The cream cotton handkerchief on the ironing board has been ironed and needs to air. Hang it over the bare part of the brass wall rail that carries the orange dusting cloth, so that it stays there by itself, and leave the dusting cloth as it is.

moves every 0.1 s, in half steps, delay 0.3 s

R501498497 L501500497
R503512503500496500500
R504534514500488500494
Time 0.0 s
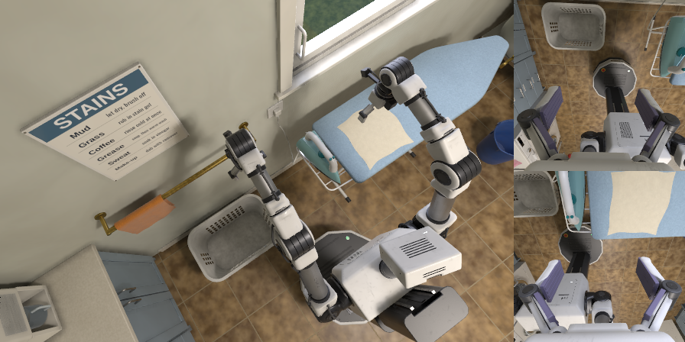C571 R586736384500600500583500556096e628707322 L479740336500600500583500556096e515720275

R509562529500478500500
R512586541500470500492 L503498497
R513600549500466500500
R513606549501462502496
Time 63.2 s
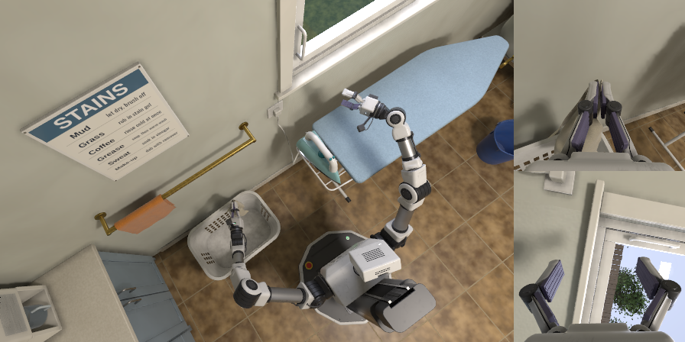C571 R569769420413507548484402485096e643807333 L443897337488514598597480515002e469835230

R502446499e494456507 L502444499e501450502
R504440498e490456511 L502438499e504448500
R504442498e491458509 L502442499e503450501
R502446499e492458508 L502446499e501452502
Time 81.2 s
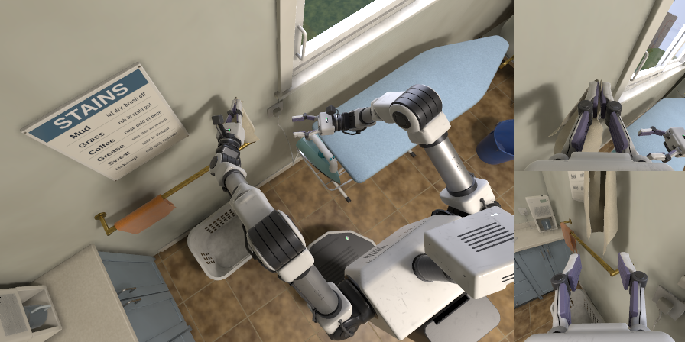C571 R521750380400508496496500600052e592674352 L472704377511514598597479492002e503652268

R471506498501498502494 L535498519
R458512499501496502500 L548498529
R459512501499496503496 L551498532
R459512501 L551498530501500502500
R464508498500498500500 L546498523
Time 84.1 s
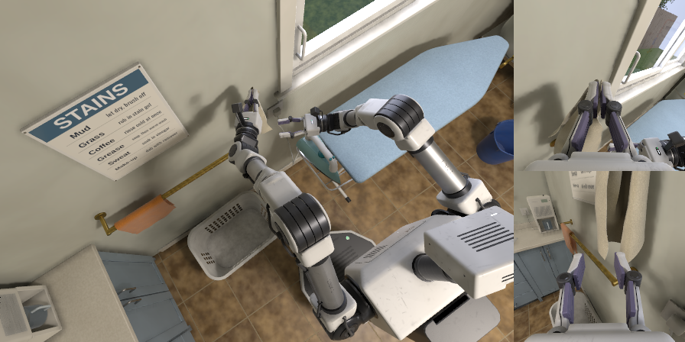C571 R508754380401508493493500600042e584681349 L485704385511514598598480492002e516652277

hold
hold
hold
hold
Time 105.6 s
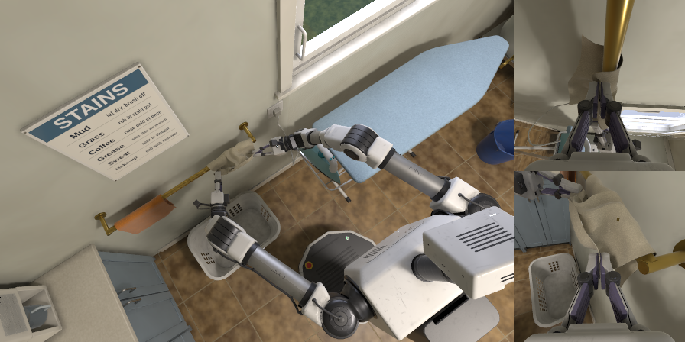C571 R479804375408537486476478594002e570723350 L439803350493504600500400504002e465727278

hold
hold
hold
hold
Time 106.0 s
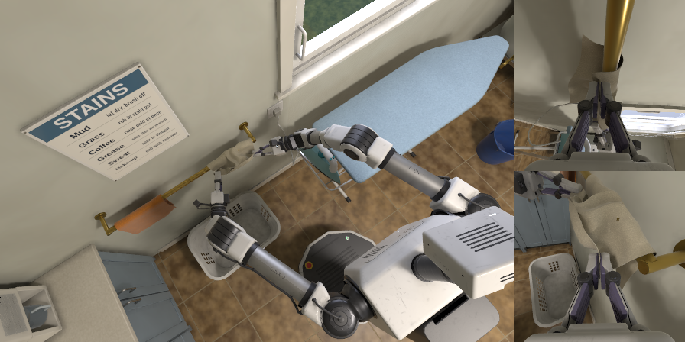C571 R479804375408537486476478594002e570723350 L439803350493504600500400504002e465727278

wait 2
R505484496 L501480502
R506470493 L500464504497500499500
R506460493 L496450506
R505460496 L494450507497500499500
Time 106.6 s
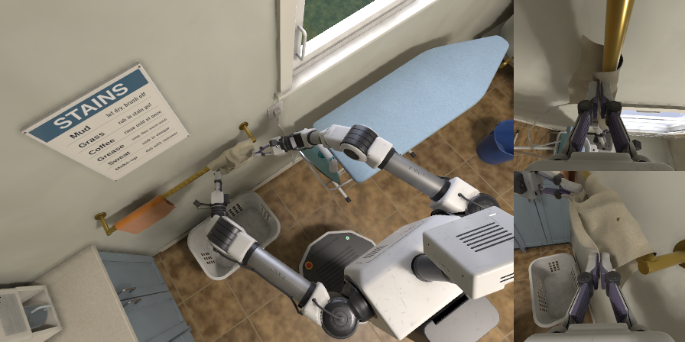C571 R479804375408537486476478594002e570723350 L439803350493504600500400504002e465727278

R502462499 L492454512497500499500
R498466505 L489458516
R495472509 L487462519498500501500
R495478509 L488468516
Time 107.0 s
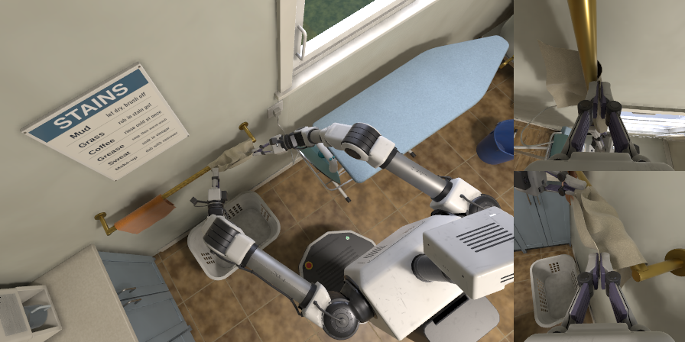C571 R479797374408537486476477594002e569717348 L437794352493506600499400506002e464719276

R501492502 L498482505
R509504491 L511498491
R515514485 L519510483
R516516482 L519510483
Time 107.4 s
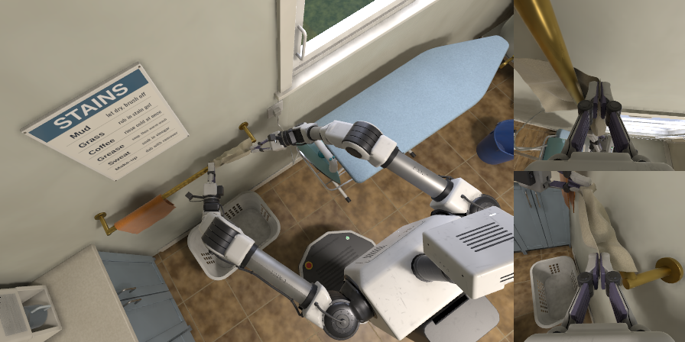C571 R478793375408537485476478594002e569714348 L435788355493507600499400507002e465714276

R514512487 L513508490
R508506494 L506502495
hold
hold
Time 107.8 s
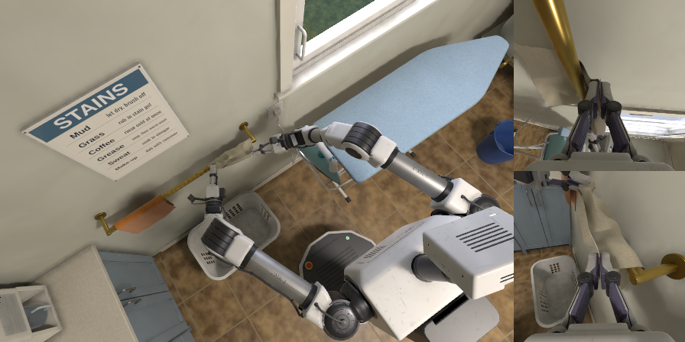C571 R480795373408537486476477594002e569714347 L437790353493507600499400507002e464714275

hold
hold
hold
hold
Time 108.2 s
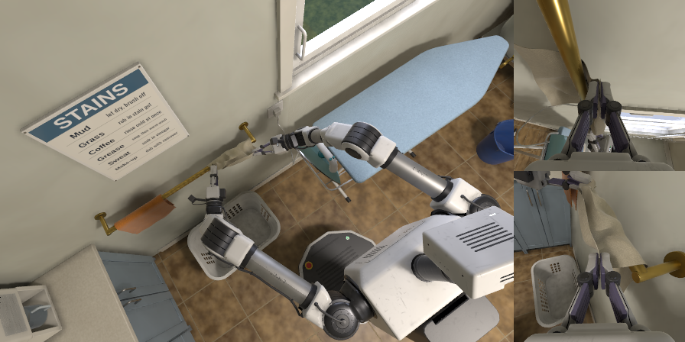C571 R480796373408537486476478594002e569715347 L437790352493507600499400507002e464714275

hold
hold
hold
hold
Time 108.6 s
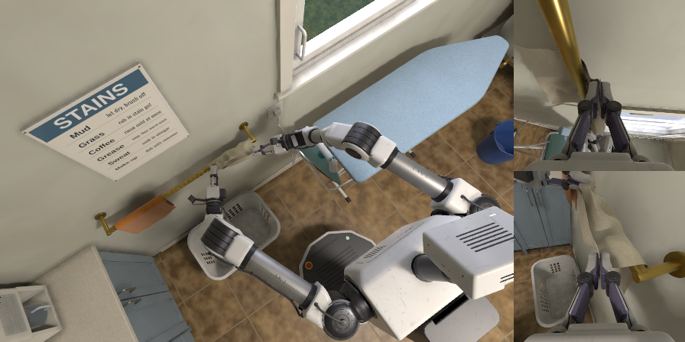C571 R480796373408537486476478594002e569714347 L437790352493507600499400507002e464714275

hold
hold
hold
L507504497
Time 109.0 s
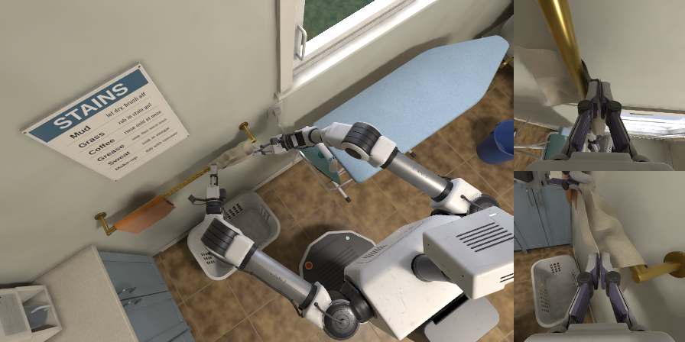C571 R480796373408537486476478594002e569714347 L437790352493507600499400507002e464714275

L508512494500500500538
hold
L505504496
hold
L504498494
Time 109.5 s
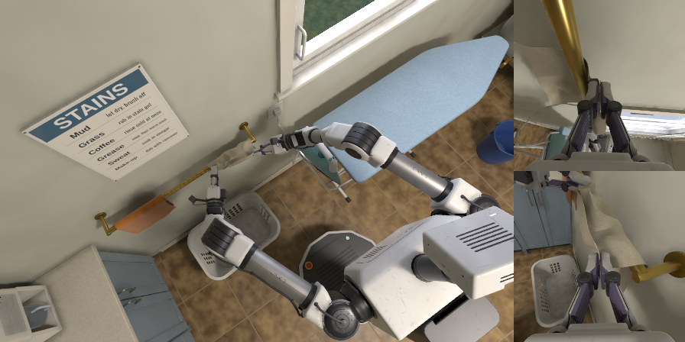C571 R480796373408537486476478594002e569714347 L437791352493507600499400507003e464715275

L504504480
L505510463
L507516447
L506516440500500500507
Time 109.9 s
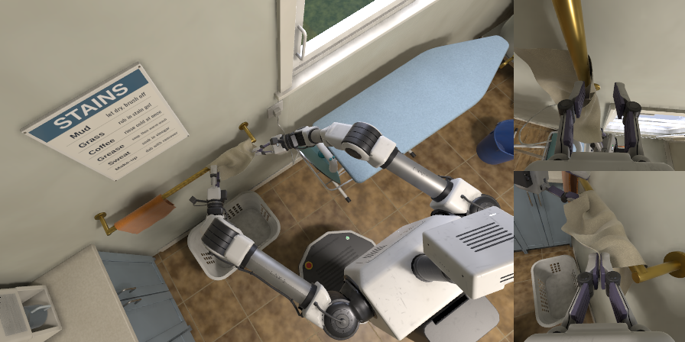C571 R480796373408537486476478594002e569714347 L438792351493507600499400507041e464716275

L507514438
L508512435501500502515
L508510429
L508508424500500500509
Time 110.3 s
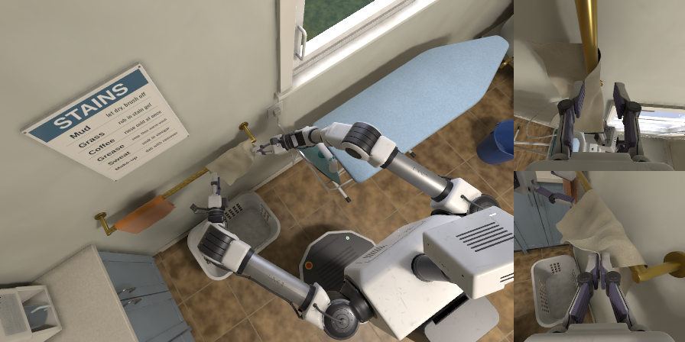C571 R480796373408537485476478594002e569714347 L438795343493507600499400507044e461716270

L507506427
L507504433500502500500
L505502458
L505500482
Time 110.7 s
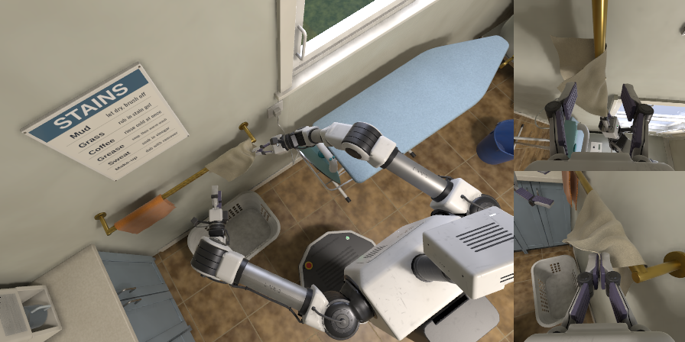C571 R480796373408537485476478594002e569715347 L439798329492507599499400507068e456717260

hold
L503498501
hold
hold
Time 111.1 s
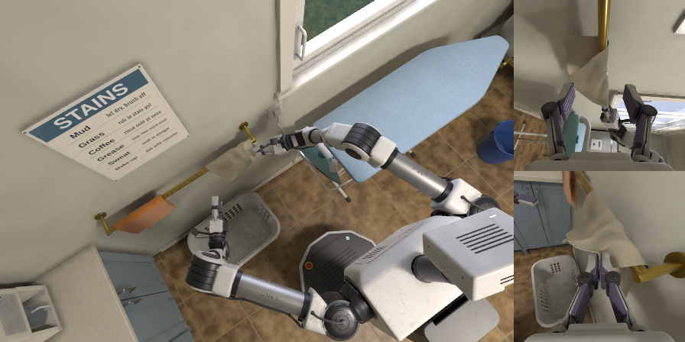C571 R480796373408537486476477594002e569715347 L440799320493507600499400507067e453718252

hold
hold
hold
hold
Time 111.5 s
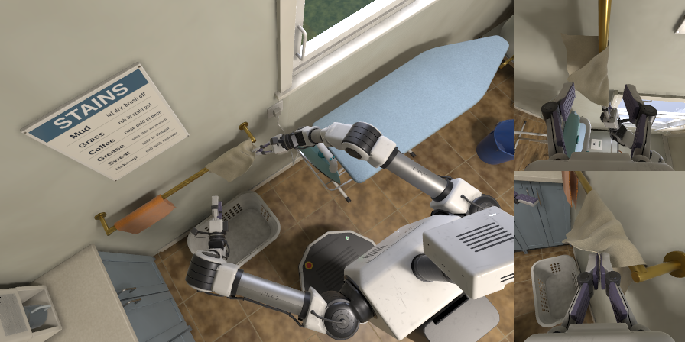C571 R480796373408537486476478594002e569715347 L440799321493507600499400507067e453718252

hold
hold
hold
R503512501
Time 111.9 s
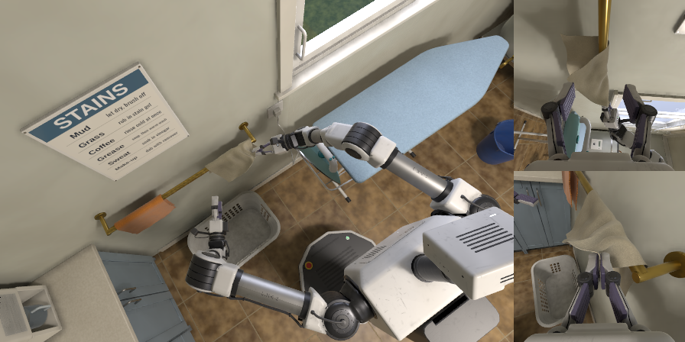C571 R480796373408537486476478594002e569715347 L440799321493507600499400507067e453718252

R501526502
R500536504
R501534506500500500500
R500534509
R500530509
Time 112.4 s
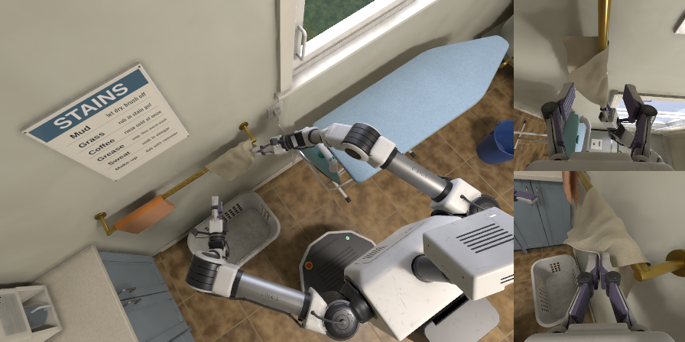C571 R480798373408537485476478594002e569717348 L440799320493507600499400507067e453718252

R498528510
R498524510
R501514506
R503506503
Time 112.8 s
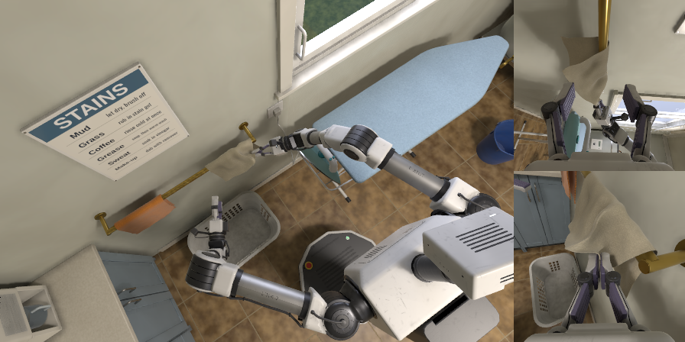C571 R479805375409538485475478594002e570725350 L440799321493507600499400507067e453718252

hold
hold
hold
hold
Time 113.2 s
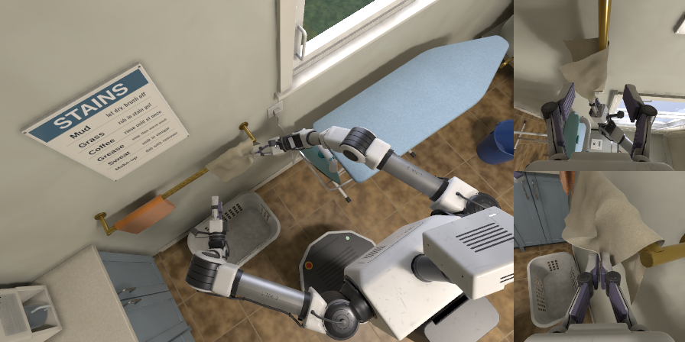C571 R478809377408538485476478594002e571730351 L440799321493507600499400507067e453718252

hold
hold
hold
hold
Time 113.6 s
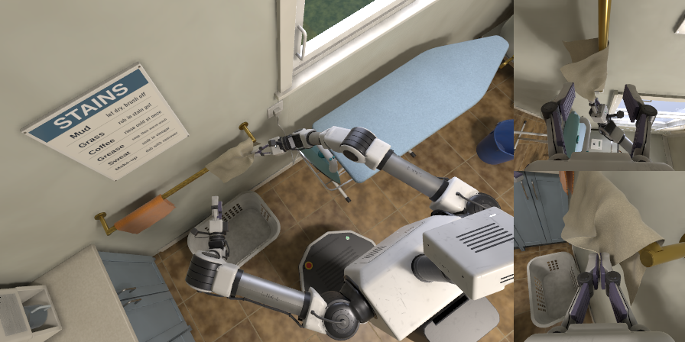C571 R478809377408538485476478594002e571731351 L440799321493507600499400507067e453718252

hold
hold
hold
hold
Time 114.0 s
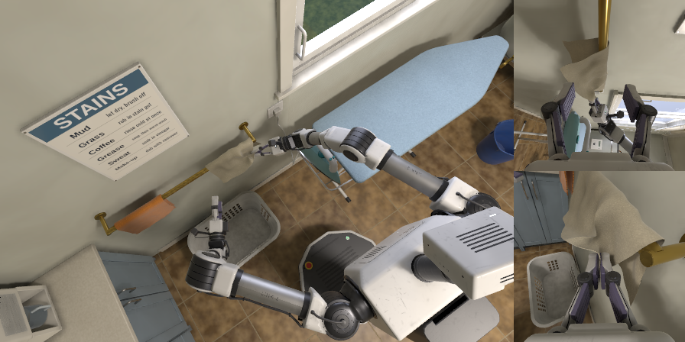C571 R478809377408538485476478594002e571731351 L440799321493507600499400507067e453718252

hold
R504490498
R505484498500500500527
hold
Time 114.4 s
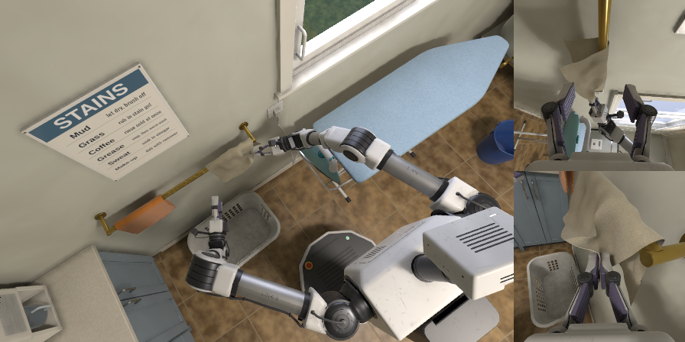C571 R478809377408538485476478594002e571731351 L440799321493507600499400507067e453718252

R503492497
hold
R506496499
R522490499
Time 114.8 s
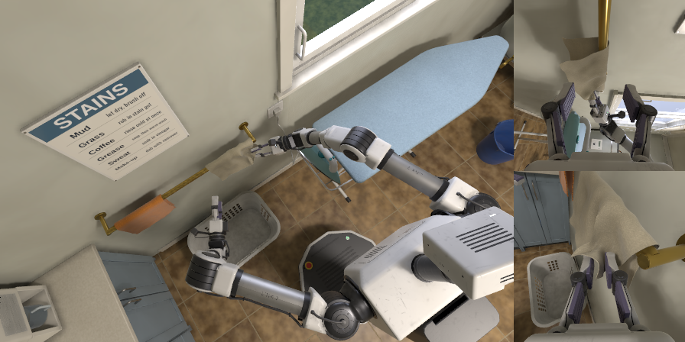C571 R478807377408538486476478594027e571729351 L440799321493507600499400507067e453718252

R538482501
R547478501
R548476500500500500504
R546472495
